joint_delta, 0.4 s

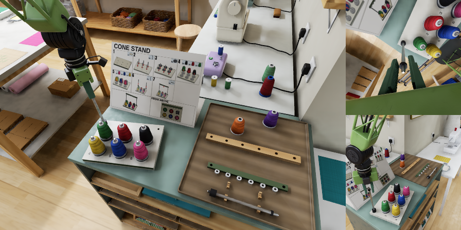R joints -21 48 103 2 30 53, 810 295 188, -1 1 -100, -54 -84 0, 25. Torso joints 855. Camera 435 -260 683, 60 34 -73, 44 -90 -6

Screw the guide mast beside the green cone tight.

R499501498493504228500
